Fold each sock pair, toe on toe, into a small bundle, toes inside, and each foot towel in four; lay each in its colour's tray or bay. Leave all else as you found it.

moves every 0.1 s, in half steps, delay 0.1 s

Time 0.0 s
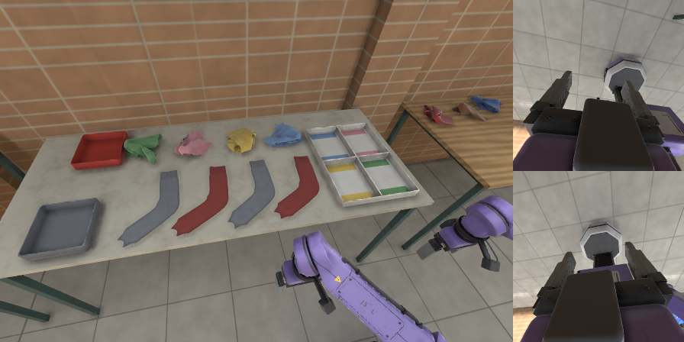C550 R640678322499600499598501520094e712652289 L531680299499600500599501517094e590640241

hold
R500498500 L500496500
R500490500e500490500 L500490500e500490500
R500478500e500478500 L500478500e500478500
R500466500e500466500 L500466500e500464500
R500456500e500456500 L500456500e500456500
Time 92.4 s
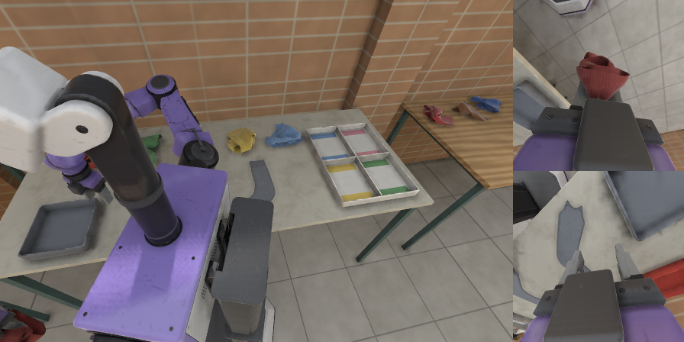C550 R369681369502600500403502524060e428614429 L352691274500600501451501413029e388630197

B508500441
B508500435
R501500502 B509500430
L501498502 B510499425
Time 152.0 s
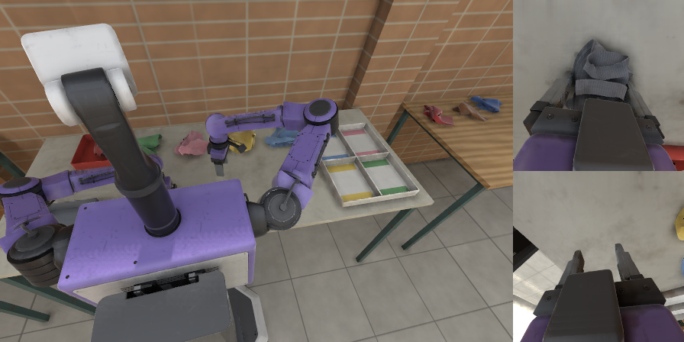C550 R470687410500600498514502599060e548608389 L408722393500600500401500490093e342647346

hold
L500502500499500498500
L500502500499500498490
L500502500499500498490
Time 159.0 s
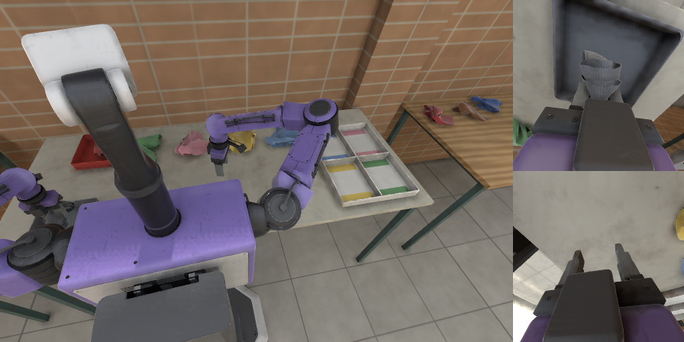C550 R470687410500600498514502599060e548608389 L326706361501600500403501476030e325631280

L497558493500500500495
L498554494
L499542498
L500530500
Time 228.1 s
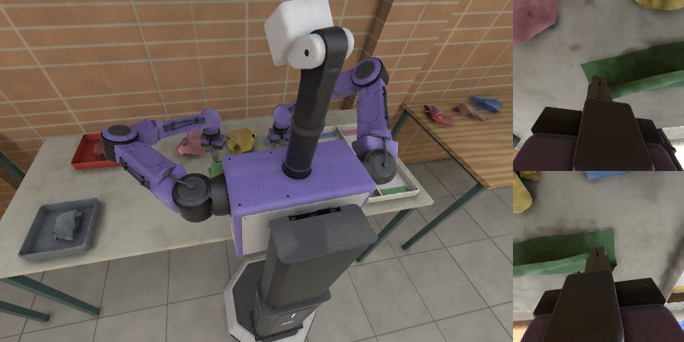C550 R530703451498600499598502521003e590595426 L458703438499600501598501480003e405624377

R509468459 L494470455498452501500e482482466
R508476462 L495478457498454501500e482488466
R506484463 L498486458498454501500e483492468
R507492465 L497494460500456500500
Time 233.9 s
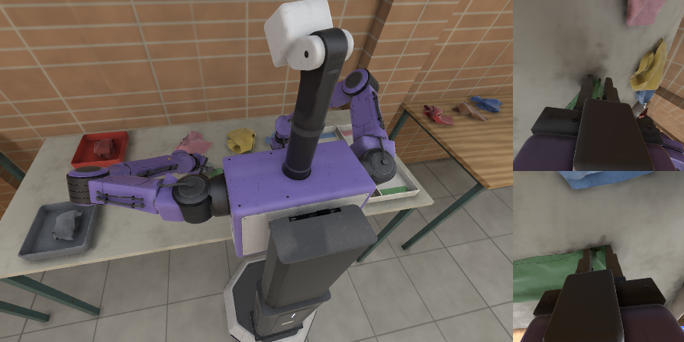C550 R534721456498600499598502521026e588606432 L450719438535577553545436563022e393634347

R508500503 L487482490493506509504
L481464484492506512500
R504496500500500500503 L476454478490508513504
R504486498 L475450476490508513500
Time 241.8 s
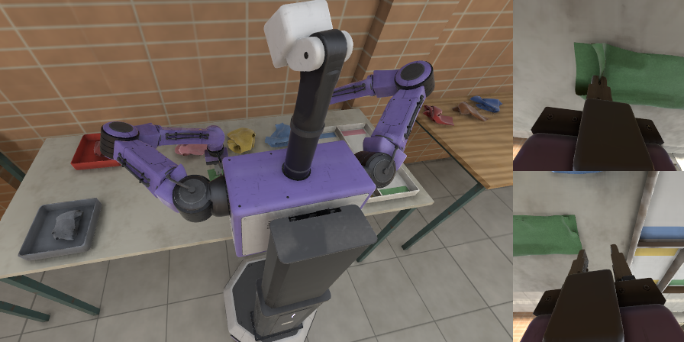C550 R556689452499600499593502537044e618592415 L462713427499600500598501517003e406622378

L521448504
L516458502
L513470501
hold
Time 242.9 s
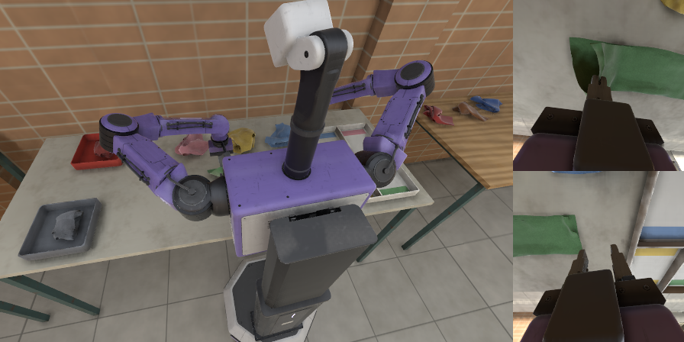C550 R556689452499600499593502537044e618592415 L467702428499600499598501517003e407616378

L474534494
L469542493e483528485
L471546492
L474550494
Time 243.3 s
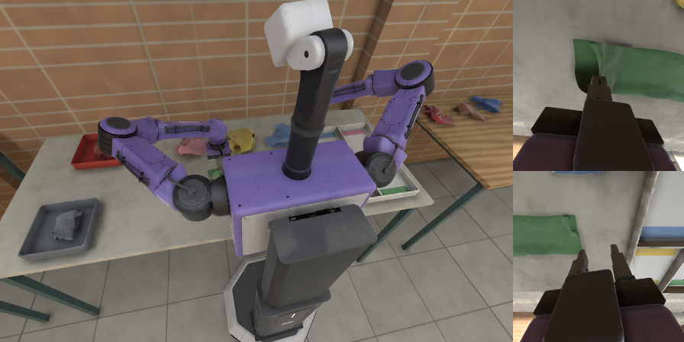C550 R556689452499600499593502537044e618591415 L464707427499600499598501517003e406619377

L478550494
L483552496
L487548495
L488540496502500499515
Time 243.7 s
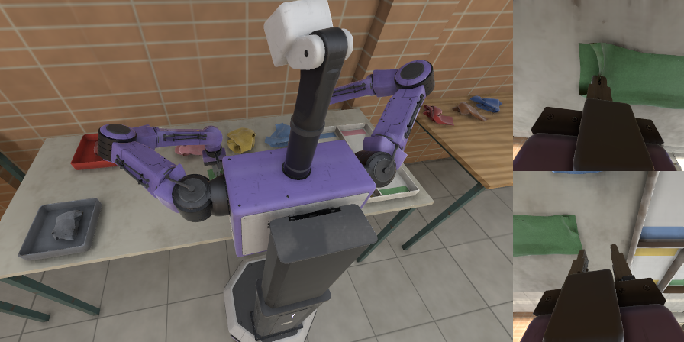C550 R556689452499600499593502537044e618591415 L459716426499600499598501517003e404623376

L490526497502500499504
L493512499502500499503
L495504498
L492502497500500500508
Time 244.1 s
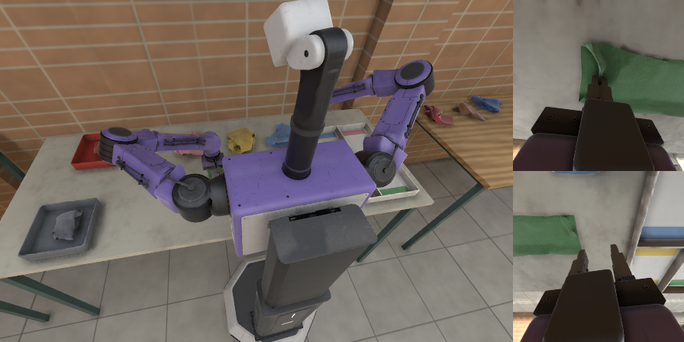C550 R556689452499600499593502537044e618591415 L458722426499600500598501517011e404625376

L490500497e494506492
L488500498500500500509e494504492
L488500498e494504490
L488500498500500500508e494502492
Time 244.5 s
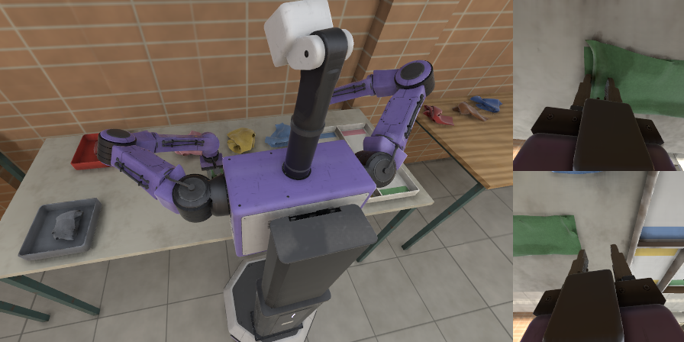C550 R556689452499600499593502537044e618591415 L456722425499600500598501517028e403626375

L490500497e494500492
L493498499e495498493
L495498498e498502496
L497496499500500500504
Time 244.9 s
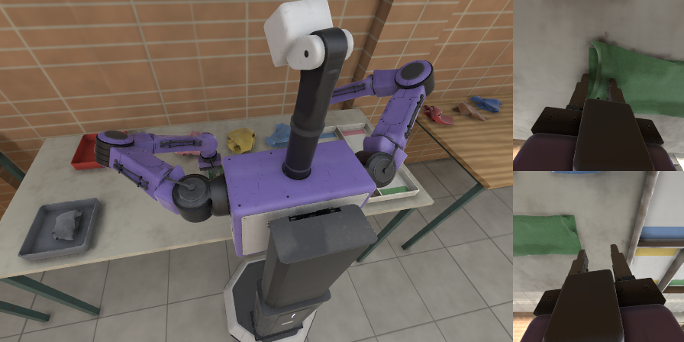C550 R556689452499600499593502537044e618591415 L454722425499600500598501517036e402626373

L503486501
L507474506
L509466505
L510464503
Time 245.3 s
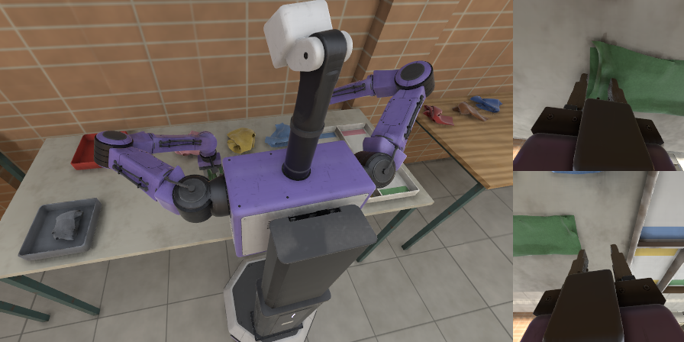C550 R556689452499600499593502537044e618592414 L455719425499600500598501517040e402625373

L506474500
L502486499500500500505
L500496500
hold
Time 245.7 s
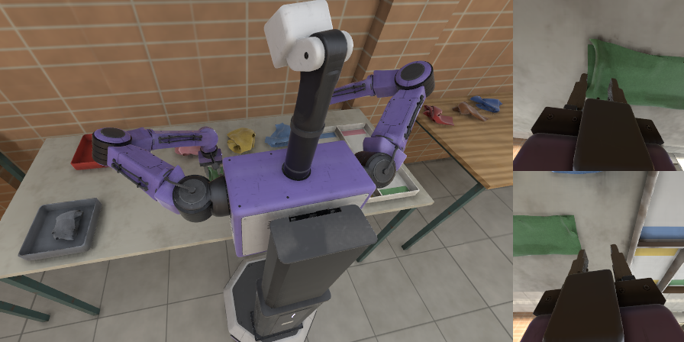C550 R556689452499600499593502537044e618592414 L456715425499600500598501517042e402623372

L500500500500500500497
hold
hold
hold
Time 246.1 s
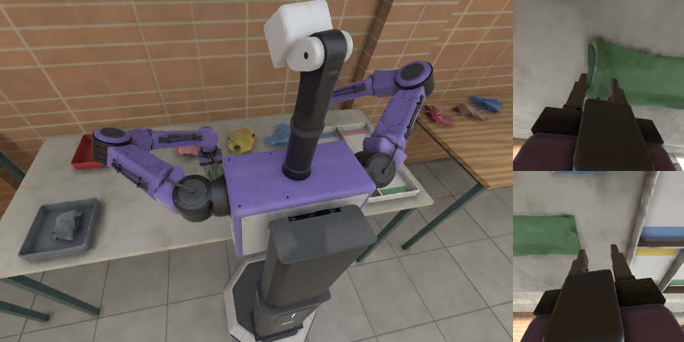C550 R556689452499600499593502537044e618592414 L456715425499600500598501517042e402623372

hold
L510510503
L517522504500500500503
L519530503
L516532502500500500495
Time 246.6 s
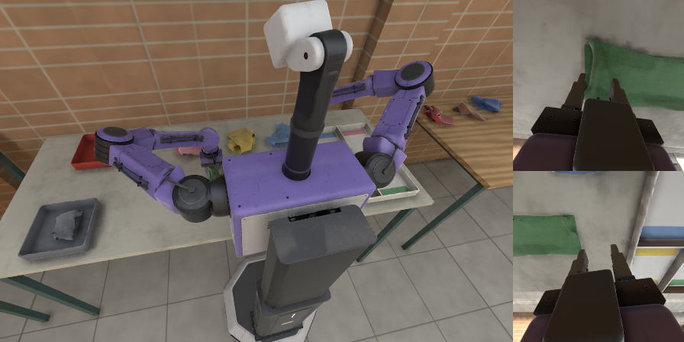C550 R556689452499600499593502537044e618592414 L457717426499600500598501517045e403623374

L512526502e508518514
L505522502
L501516502
L500512500
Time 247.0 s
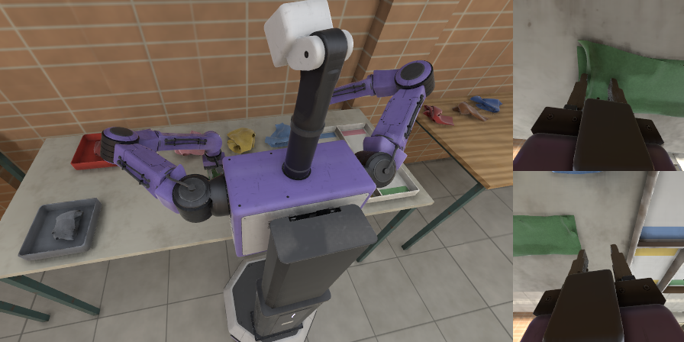C550 R556689452499600499593502537044e618592415 L459722426499600500598501517040e405626377

hold
hold
L499504498500500500492
hold
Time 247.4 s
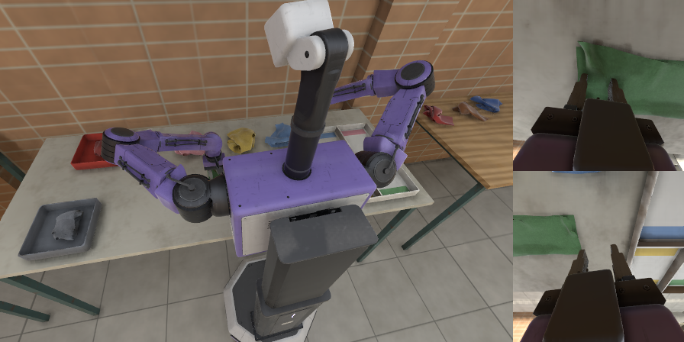C550 R556689452499600499593502537044e618592415 L459722426499600500598501517040e405626377

hold
hold
L502502499500500500495
L502504499
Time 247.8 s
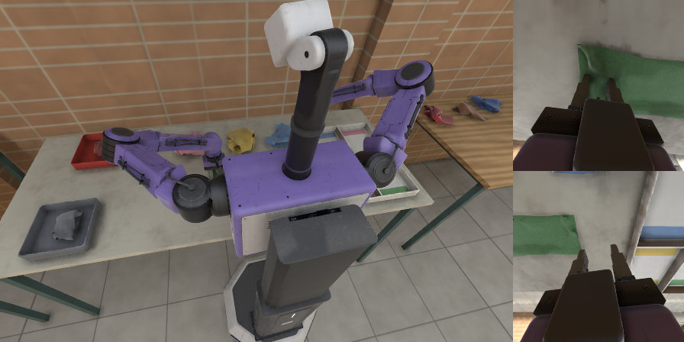C550 R556689452499600499593502537044e618592415 L459722426499600500598501517028e405626377

hold
L502504499
L502504499499500498494
hold
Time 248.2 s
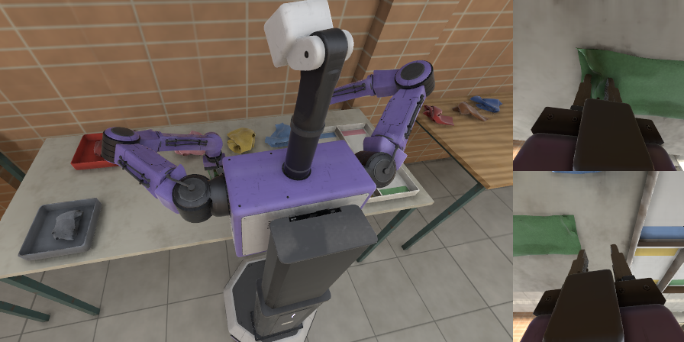C550 R556689452499600499593502537044e618592415 L459722426499600500598501517022e405626377

R500500500 L500504500499500498494
L502504499
hold
L502504499500500500493
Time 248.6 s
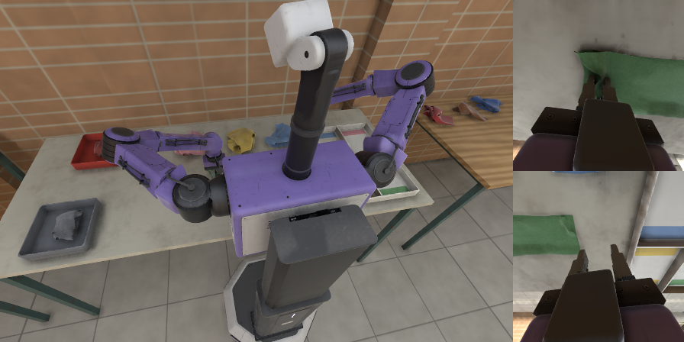C550 R556689452499600499593502537044e618591415 L459722426499600500599501517017e405626377

hold
L502506499
hold
L502504499500500500496
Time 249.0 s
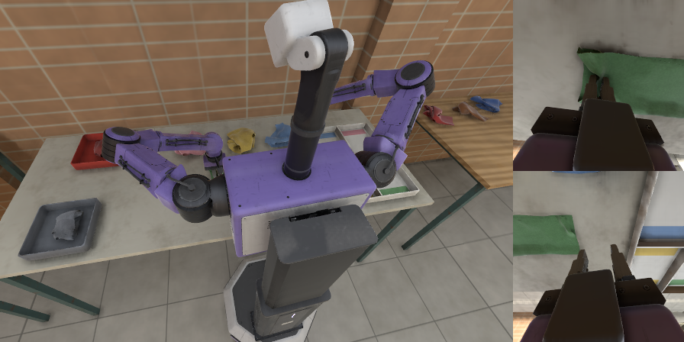C550 R556689452499600499593502537044e618591415 L460722426499600500599501517011e405626378

L502504499500500500504
L500504500500500500490
hold
hold
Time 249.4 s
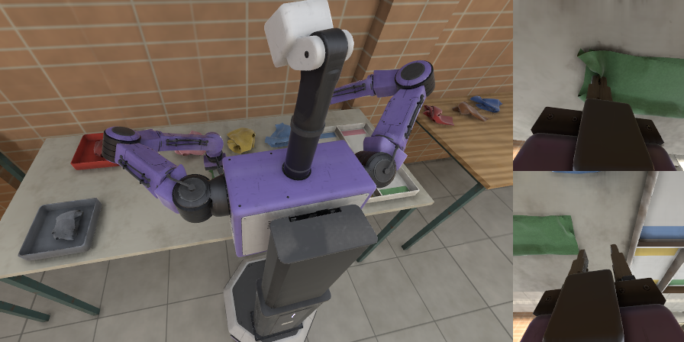C550 R556689452499600499593502537044e618592415 L460722426499600500599501517003e405626378

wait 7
L504486500
L509468501
L514450503
L516444502e501476497
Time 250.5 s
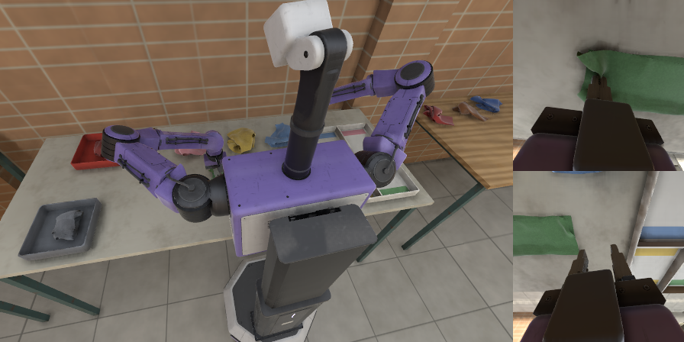C550 R556689452499600499593502537044e618592415 L461718427499600500599501517003e405624377

L514448503e501480497
L510460503
L505476502
hold
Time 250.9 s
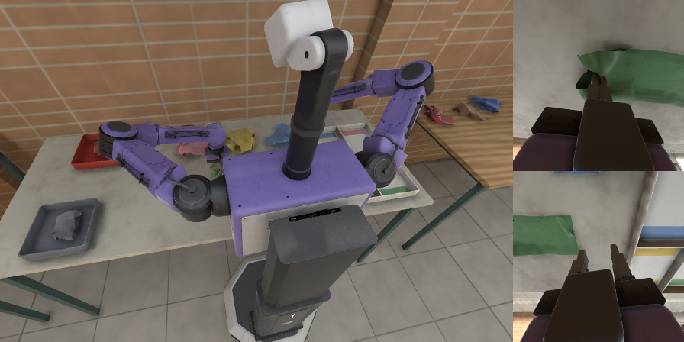C550 R556689452499600499593502537044e618592415 L463711427499600500599501517003e405621377

hold
hold
R513502501500502500500 L514482503
R529504501500506500500 L531464507
R540504503500508500500 L546446511
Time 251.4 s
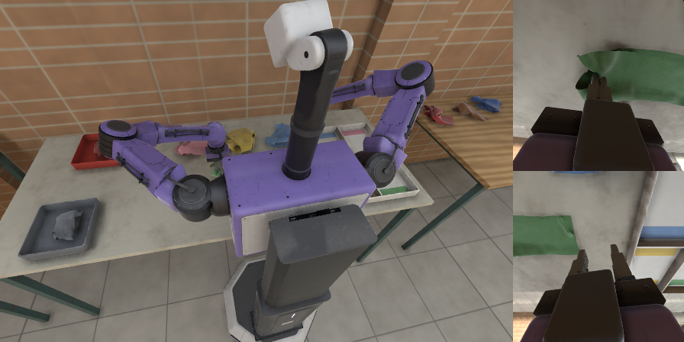C550 R556689452499600499593502537044e618592414 L464709427499600500599501517003e406620377

R548502502500508500500 L554440510e528470525
R554500504500508500500 L558446511e531474528
R557502502500508500500 L560456510e534476531
R560504504499508498500 L559470512498500501500e541480537
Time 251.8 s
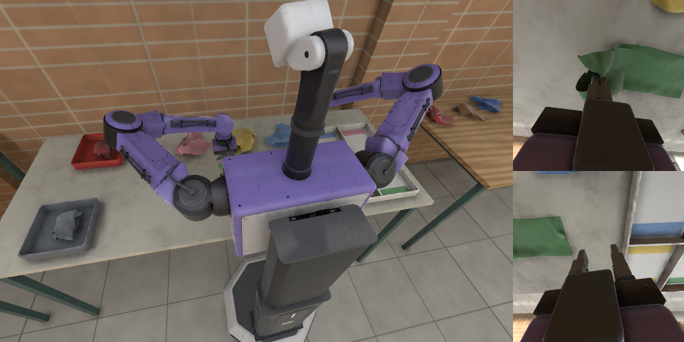C550 R564690453498600499595502533044e624593411 L472700429499600500599501517003e410615381

R560508504499508498500 L559480512499500503500e546480539
R560508504499508498500e542520472 L563486511498500505500e552486543
R560506504500508500500 L565490512
R555504503500508500500 L568492513500500504500
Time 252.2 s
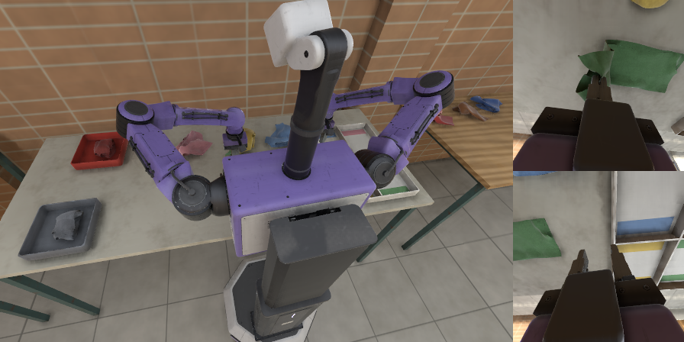C550 R576691454498600499596502527044e633597405 L484695431497600499598503517003e421611390

R550502505500508500500 L568494513500500504500
R541502505499508498500 L566494514500500506500e565494538
R534502503499508498500 L564498515498500505500
R520502502 L564504515499500507500
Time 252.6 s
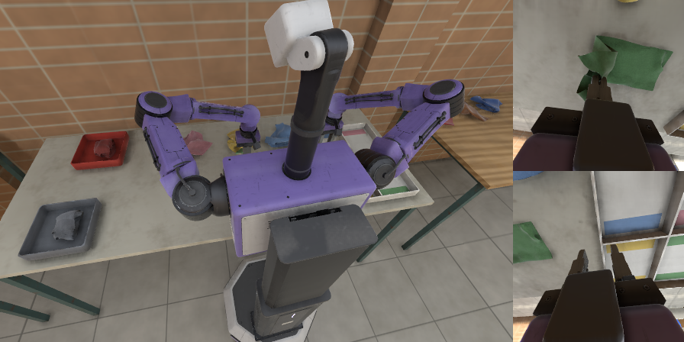C550 R584691454498600499597502523044e637598402 L495694433494600499598506517003e430609396

L566514514499500509500
L567526511500500511500e581514534
L565536510498500512500
L562542509497500510500
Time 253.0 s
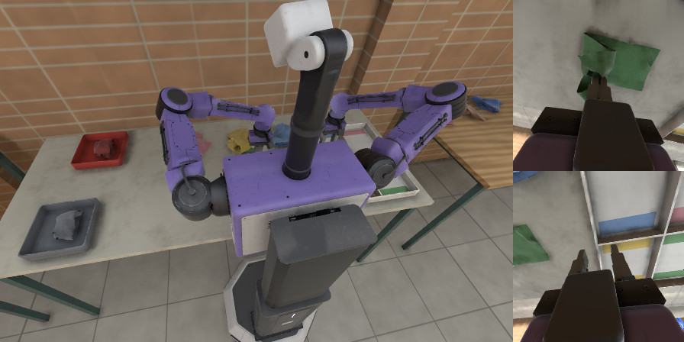C550 R586692455499600498598502521044e638599400 L506696436488599497598512517003e443610402

L556546510499500509500
L549548510499502509500
L543548510e562540514
L539554510500500506500e553544508
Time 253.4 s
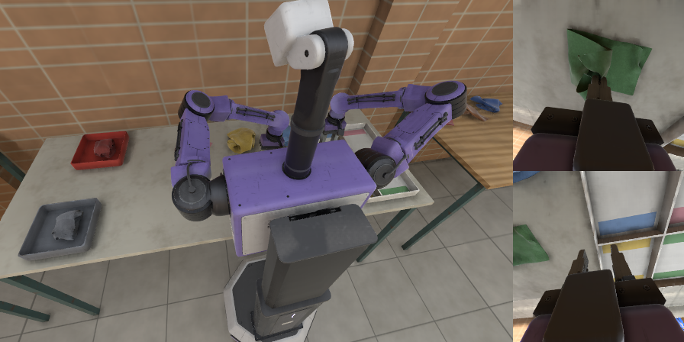C550 R586692455499600498598502521044e638599401 L516704438482598496597518517003e457615406

L534558510500500504500e551550507
L528556506500500504500e547544504
L525550503500500504500e542542502
L520538501500500506500
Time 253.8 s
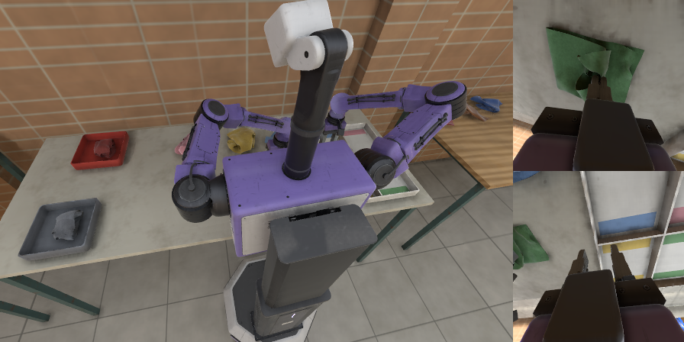C550 R586692455499600498598502521044e638599401 L523715439478597495596522516003e469625408

L515528500
hold
hold
L500502500
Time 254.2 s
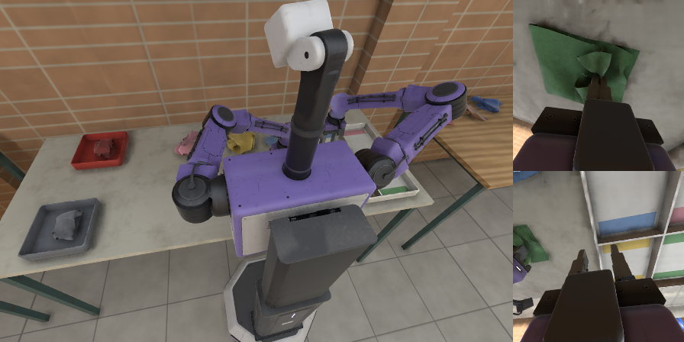C550 R586692455499600498598502521044e638599400 L526719440476597495595525517003e472628407

hold
hold
hold
L500500500500500500514
L498500501500500500506
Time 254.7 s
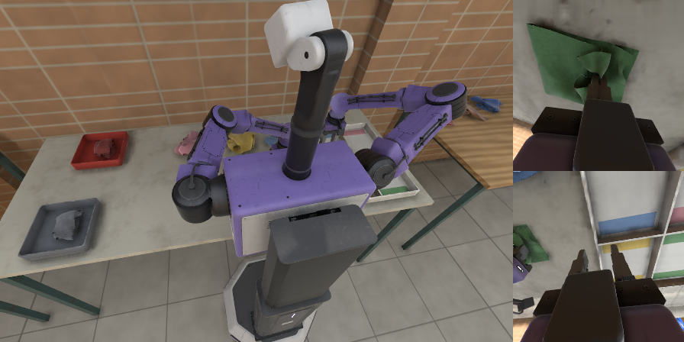C550 R586692455499600498598502521044e638599400 L526719440476597495596524517006e473628407

hold
L501498502500500500503
L501498502
L501498502
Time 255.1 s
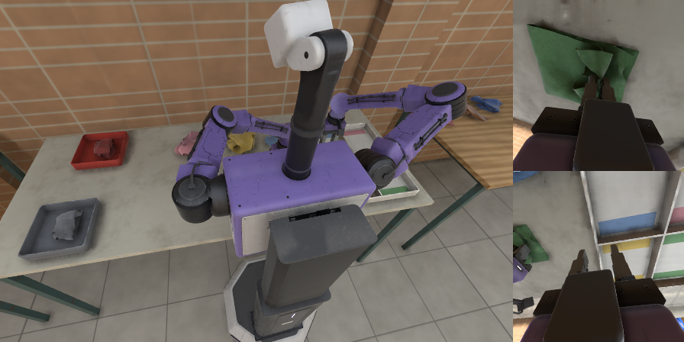C550 R586692455499600498598502521044e638599400 L526719440476597495596524517015e473628407

L501498502501500502507
hold
L503496501
L504492500
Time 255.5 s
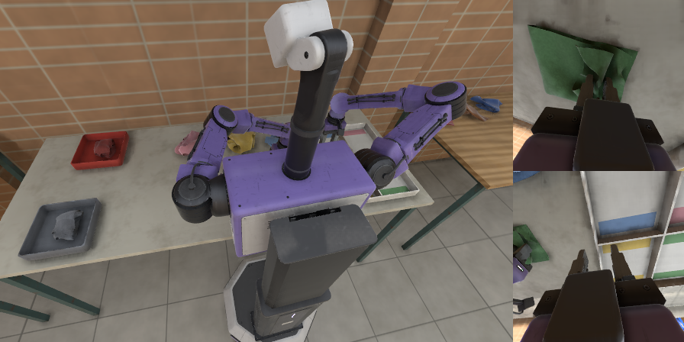C550 R586692455499600498598502521044e638599400 L526719440475597495595525517022e473628407

L507486501499500498504
L512482502
L514480503
L519484503
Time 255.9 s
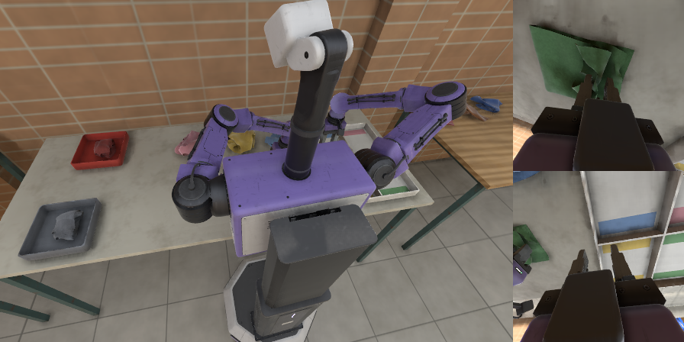C550 R586692455499600498598502521044e638599400 L528717440476597495596525517026e474627407

L524488505
L529492508
L533492508
L531492507
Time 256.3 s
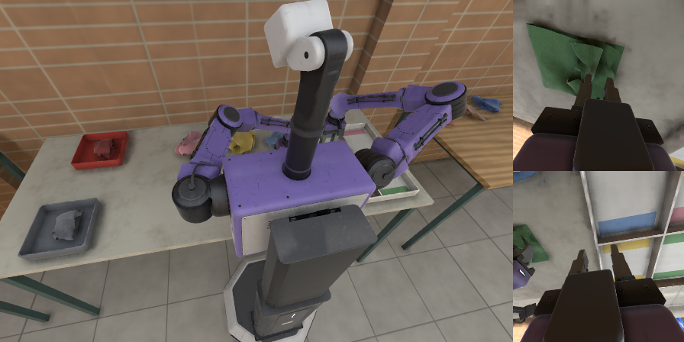C550 R586692455499600498598502521044e638599400 L532714442476597495596525516026e477627407

L523490503500500500505
L509482501502500495500e493496503
L497470499504500488500
L489458500504500483500
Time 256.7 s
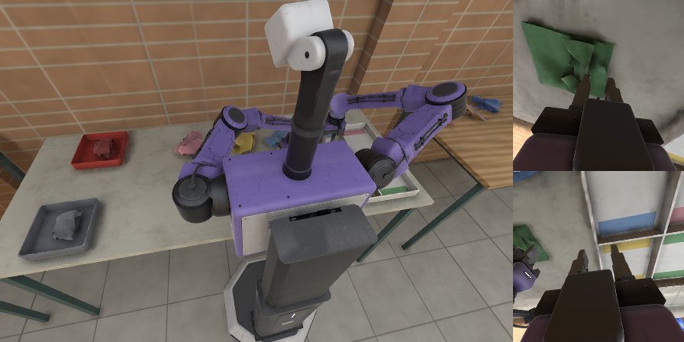C550 R586692455499600498598502521044e638599400 L536712442477597495596523517031e481627406

L487452501503500481500
L488456498503500481500
L492466497503500481500
L496480495
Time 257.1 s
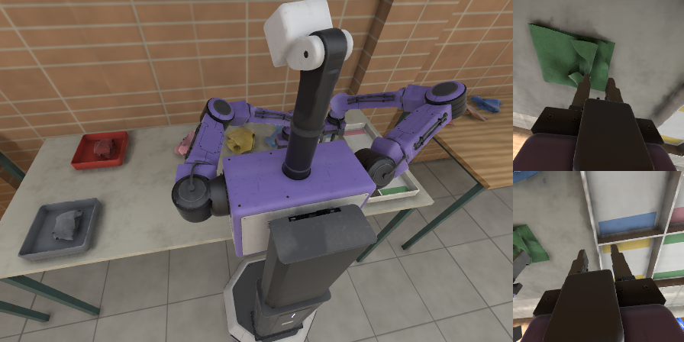C550 R586692455499600498598502521044e638599401 L534705442488599498598512517031e471621407

L497490499
hold
hold
hold
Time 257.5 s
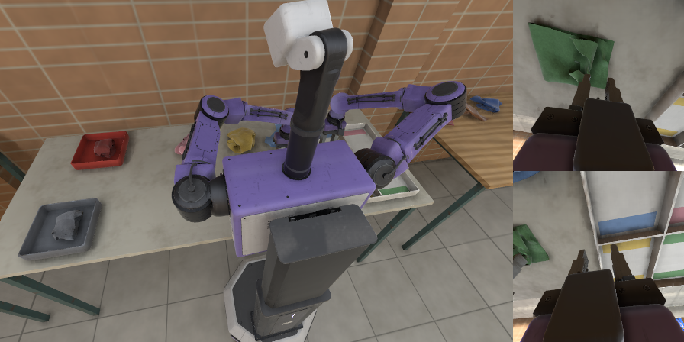C550 R586692455499600498598502521044e638599401 L533703442492600498598508517031e467619407

hold
R483502496500486500500 L484504498503500486495e451508501
R467504494500470500504 L468506496506500472491
R449506491500456500500e483504527 L451508492507500460500
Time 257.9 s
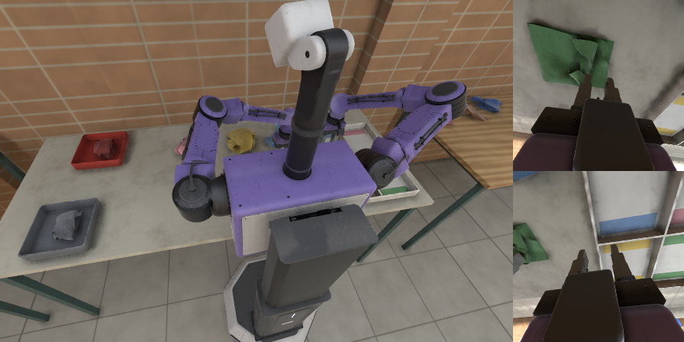C550 R585692454498600498597502525045e638599401 L532703442496600499598504517022e465619407

R439506488500454500500 L441506488509500458496
R431506485500452500500 L434506486509500458500
R428508482500454500500 L433506484509500458495e357534451
R423508480501452502500 L430508483507500458500e363544440
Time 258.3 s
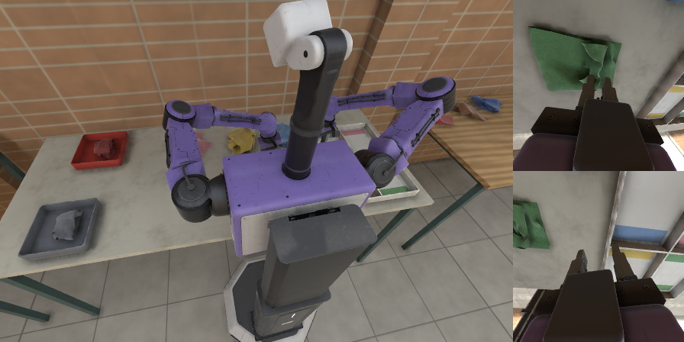C550 R573693452500600498584501554048e631598408 L521705440524597505595475516013e436623402

R417508478501454502500 L430508481507500458497e369554428
R414508479501454502500 L430510483507500458500
R414508481500454500500e442498543 L434512486509500458500
R415508483500454500500e441504541 L442510489509500458500
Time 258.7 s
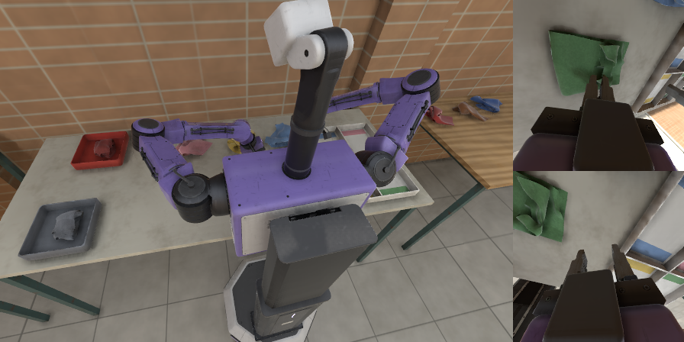C550 R560695449500600498568501573048e625597413 L510706437545589509588454515009e419630392

R415510483501454502504 L451510490507500458491
R413510482501454502500 L462510492507500458500
R413510482501452502500 L474514495507500460500
R414510481500452500500e435512536 L484520498506500474500
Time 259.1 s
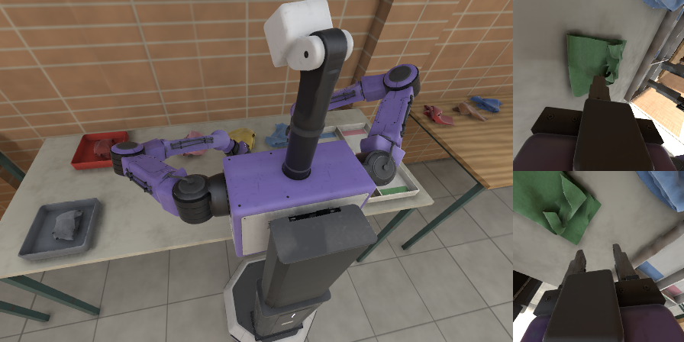C550 R545696446501600498545501589052e613597421 L502708435566574513573433512000e406640377

R418514480498454501500 L494524500
R426516483499454503500 L500528500
R431518485499454503503 L502532499
R436516485501454502500 L499536498500500500500
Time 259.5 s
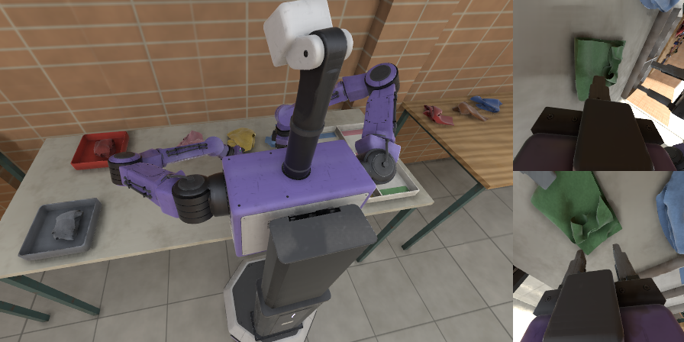C550 R529699442501600498514502599055e599600428 L501713435572568514567427511000e404646373

R437514485501454502497 L498536501
R443512487501454502500e459526517 L496532502e506522498
R451510490500456500500e465528514 L498526501
R458514491500468500500 L501516502
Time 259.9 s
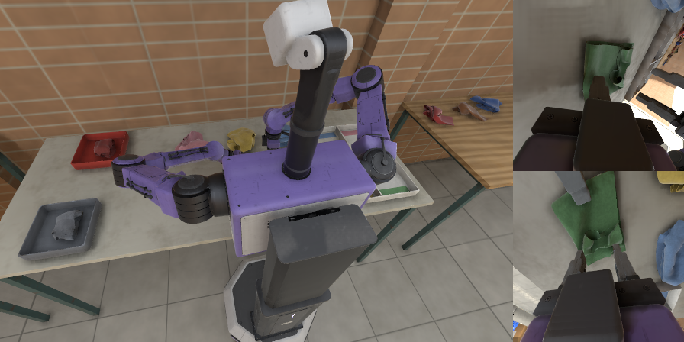C550 R520701439501600498490502599052e592603430 L500718435572568514567426511000e405649373

R464518491
R468524491
R473528492
R478530494
